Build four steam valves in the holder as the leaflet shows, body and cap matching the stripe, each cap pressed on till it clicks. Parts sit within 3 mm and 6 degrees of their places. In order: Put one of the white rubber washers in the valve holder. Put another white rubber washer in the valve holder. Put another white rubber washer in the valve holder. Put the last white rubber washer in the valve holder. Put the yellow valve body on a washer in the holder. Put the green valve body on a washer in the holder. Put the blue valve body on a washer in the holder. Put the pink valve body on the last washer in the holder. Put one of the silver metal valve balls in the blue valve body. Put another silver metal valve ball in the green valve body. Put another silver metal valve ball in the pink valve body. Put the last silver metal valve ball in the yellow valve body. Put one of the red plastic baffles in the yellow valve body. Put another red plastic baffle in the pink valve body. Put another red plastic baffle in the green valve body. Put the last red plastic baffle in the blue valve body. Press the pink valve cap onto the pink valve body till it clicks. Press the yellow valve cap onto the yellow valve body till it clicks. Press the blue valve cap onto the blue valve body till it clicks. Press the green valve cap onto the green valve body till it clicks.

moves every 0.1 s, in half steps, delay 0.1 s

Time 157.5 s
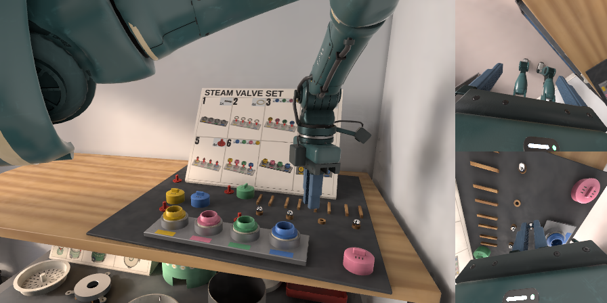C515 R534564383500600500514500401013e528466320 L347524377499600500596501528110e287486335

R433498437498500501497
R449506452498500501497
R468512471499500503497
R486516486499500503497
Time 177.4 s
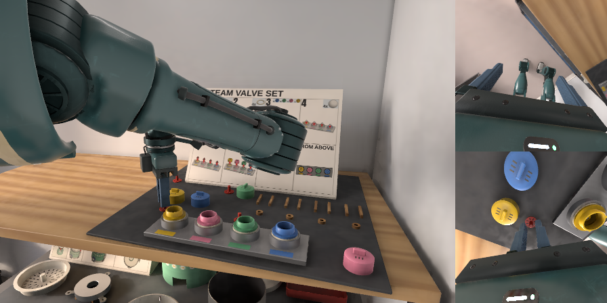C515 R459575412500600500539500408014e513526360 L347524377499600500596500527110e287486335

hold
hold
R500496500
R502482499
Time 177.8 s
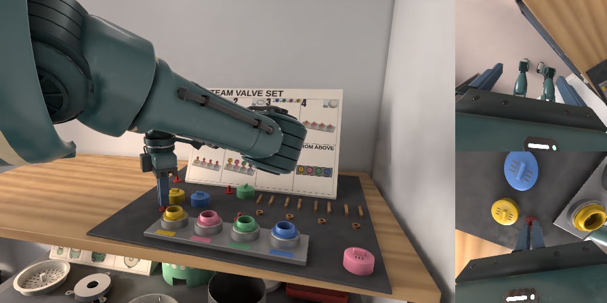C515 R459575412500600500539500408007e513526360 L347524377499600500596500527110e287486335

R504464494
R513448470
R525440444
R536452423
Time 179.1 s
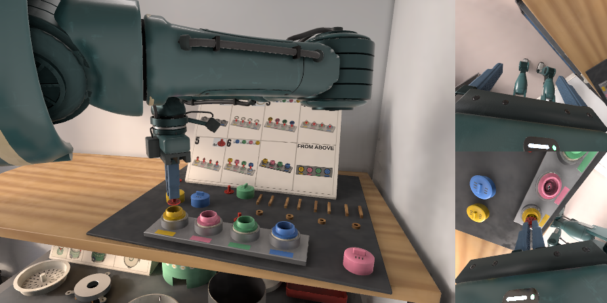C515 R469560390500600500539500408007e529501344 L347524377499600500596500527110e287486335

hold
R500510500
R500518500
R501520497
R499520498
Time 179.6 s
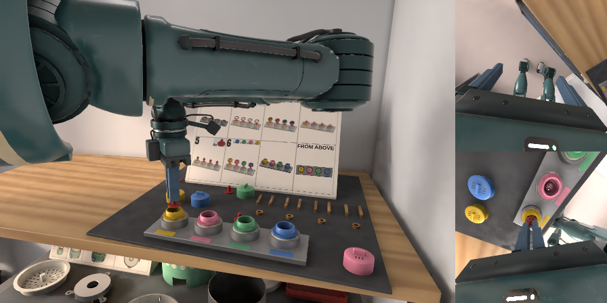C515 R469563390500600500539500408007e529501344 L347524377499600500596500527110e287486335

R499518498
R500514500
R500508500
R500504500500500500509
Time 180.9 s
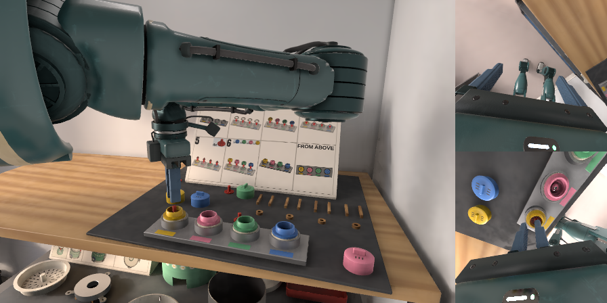C515 R468562398500600500539500408016e524512350 L347524376499600500596500527110e287486335

R486498603501500497504
R486500603
R484500603502500499500
R484500603
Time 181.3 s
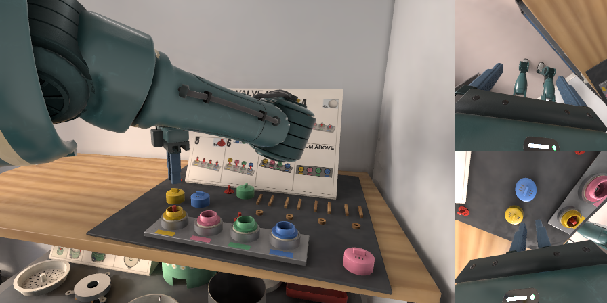C515 R465561422500600499539499408020e510523365 L347524377499600500596501527110e287486335

R486500603
R487500605
R487504605504500499500
R487512600
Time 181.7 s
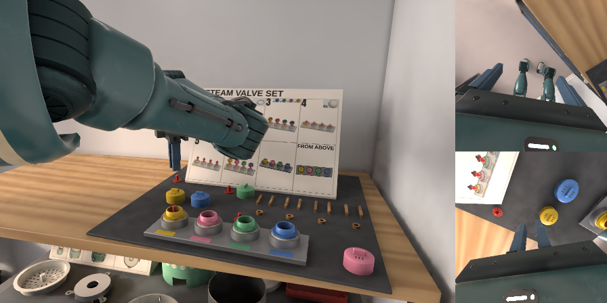C515 R462561442499600499539499408020e494522379 L347524377499600500596501527110e287486335

R490522591
R493530564
R498532535
R503520514
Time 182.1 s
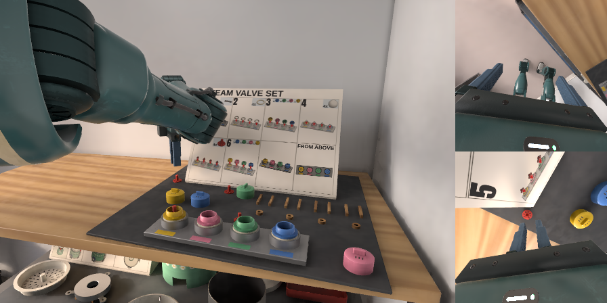C515 R459566457499600499539499408020e481519387 L347524377499600500596501527110e287486335

hold
hold
hold
hold
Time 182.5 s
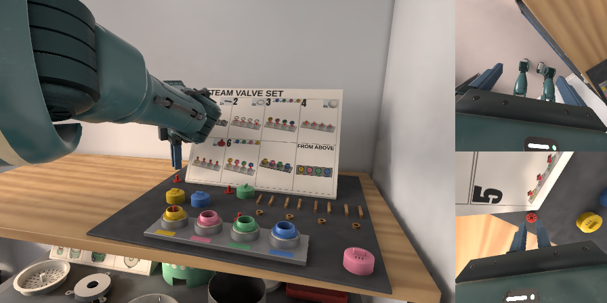C515 R460568458500600500539500408020e481519387 L347524377499600500596500527110e287486335

R499512498
R499524498500500500503
R499530498
R499528498500500500495
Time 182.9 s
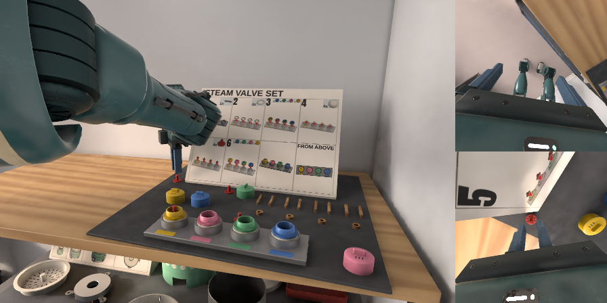C515 R460573458500600500539500408023e481521386 L347524377499600500596500527110e287486335

R500518500
R501508502
R500504500
hold
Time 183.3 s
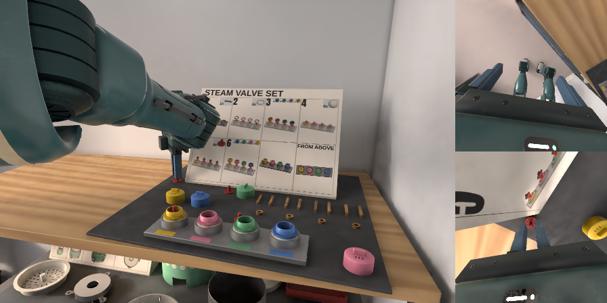C515 R460575458500600500539500408018e480522386 L347524377499600500596500527110e287486335

hold
R500498500500500500489
hold
hold
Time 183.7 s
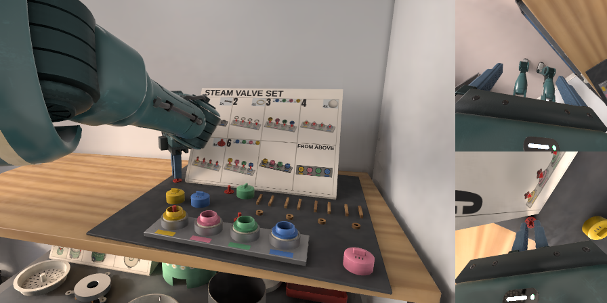C515 R459575458500600500539500408008e480522386 L347524377499600500596500527110e287486335

hold
R500498500
R502484499500500500497
R504466492
R511450471
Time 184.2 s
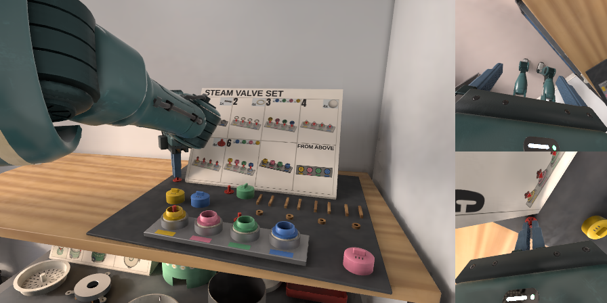C515 R460572458500600500539500408006e482521386 L347524377499600500596500527110e287486335

R519442446
R528454424e577514455
R533472409
R536488404
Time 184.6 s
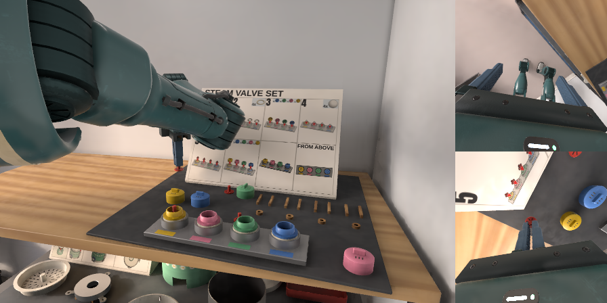C515 R464562445500600501539501408006e498523376 L347524377500600500596500527110e287486335

R537494402
R536500400
R536502400496500501500
R537502402
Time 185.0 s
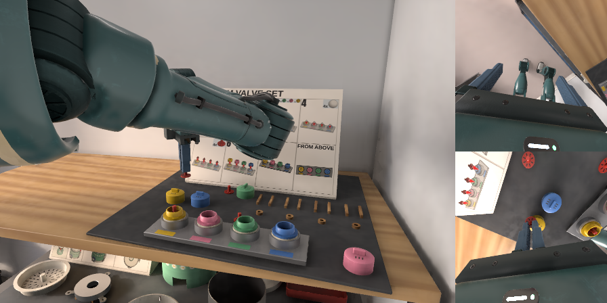C515 R472560424500600501539501408006e516519360 L347524377500600500596500527110e287486335

R537500402
R539500401
R537500402
R535500402
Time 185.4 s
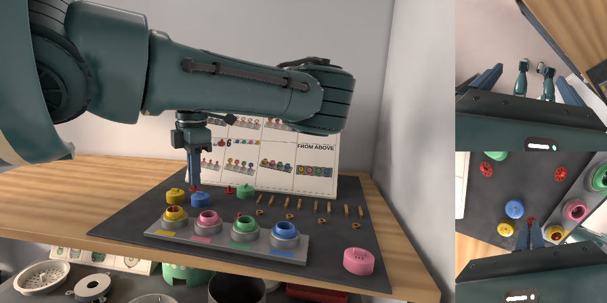C515 R481560401501600501539501408006e529498343 L347524377499600500596500527110e287486335

R533500407
R526500429
R517500453498502501500
R509500478
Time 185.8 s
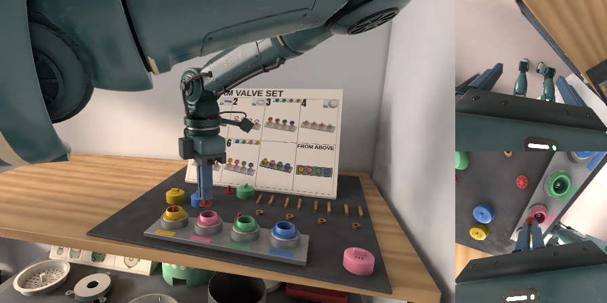C515 R487560385501600501539500408006e529474331 L347524377499600500596500528110e287486335

R504500494
R502502499498500501500
hold
R500500500
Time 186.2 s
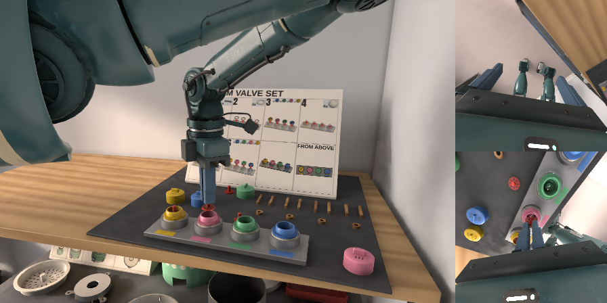C515 R487561384500600500539500408006e529473331 L347524377499600500596500527110e287486335

hold
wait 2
R500508500
R500518500
R500520500
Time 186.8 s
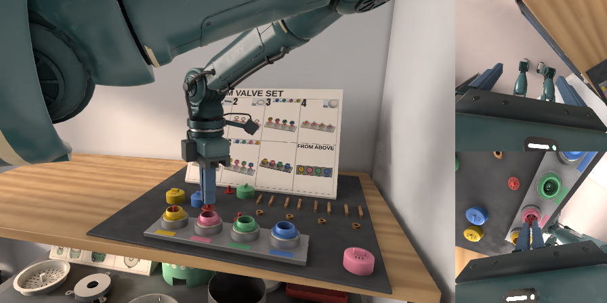C515 R487562384500600500539500408006e529474331 L347524377499600500596500527110e287486335

R500518500
R502516499
R502514499
R500508500
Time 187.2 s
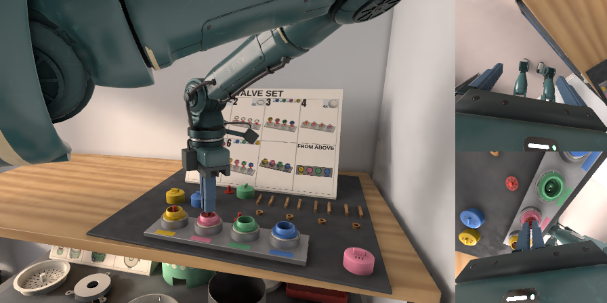C515 R488566384500600500539500408006e529476333 L347524377499600500596500527110e287486335

R498504501501500502510
hold
R500500500500500500500
hold
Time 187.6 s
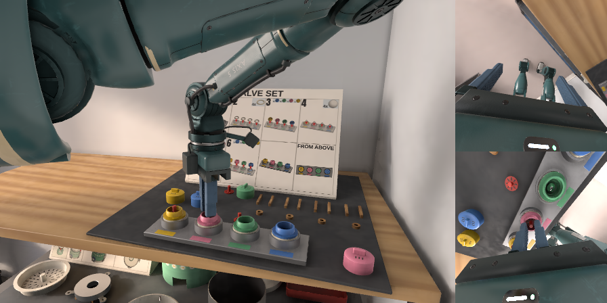C515 R487566384500600500539500408016e529476333 L347524377499600500596500527110e287486335

R500498500
R501488504
R503476514500498500500
R509476542500484500500
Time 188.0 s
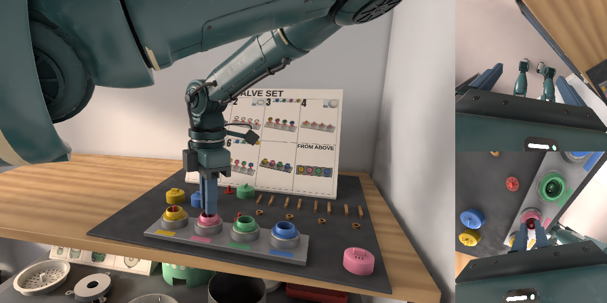C515 R488564386500600500539500408016e529475332 L347524377499600500596500527110e287486335

R513482572500470500500
R518490591502462499500
R519496595502462499504
R520500597501462497500
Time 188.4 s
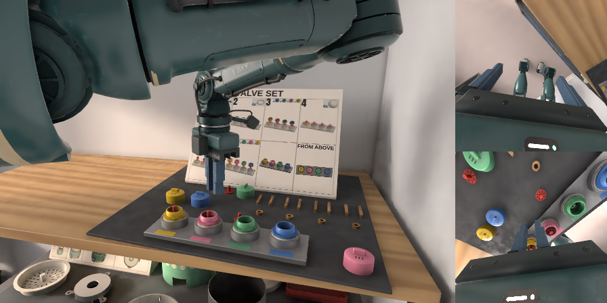C515 R491561403499600500561500421020e530492340 L347524377499600500596500527110e287486335

R521500599501462497500
R519502600502462499500e459602564
R518504598502462499500
R518512591503462497500
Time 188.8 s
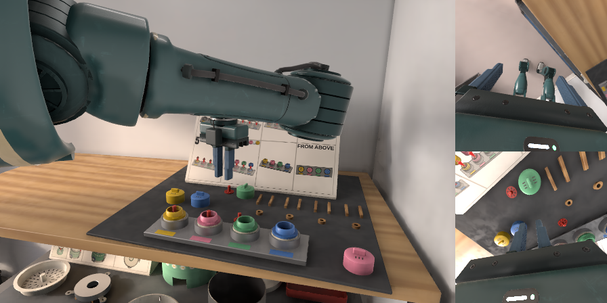C515 R496562426499600499583501444020e522514354 L347524377499600500596500528110e287486335

R516524581503464497500
R511530555503470497500
R506528528501478497500
R504516511
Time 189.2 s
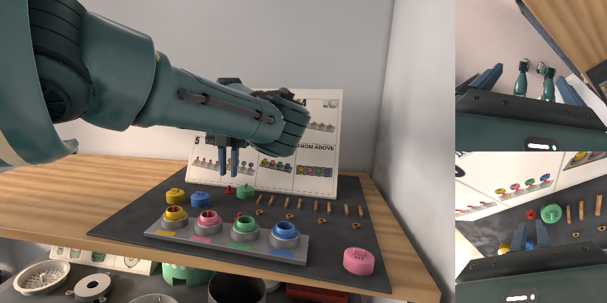C515 R498567436499600499592500461020e514520363 L347524377499600500596501527110e287486335

hold
R500500500502500499500
R500500500
hold
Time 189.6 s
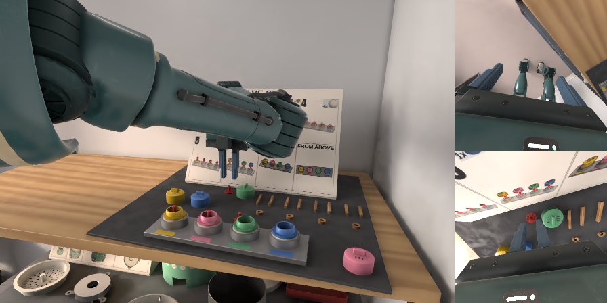C515 R498568436500600500593500462020e514520363 L347524377499600500596500527110e287486335

hold
R499512498500500500503
R499524496
R499528498500500500495
R499526498
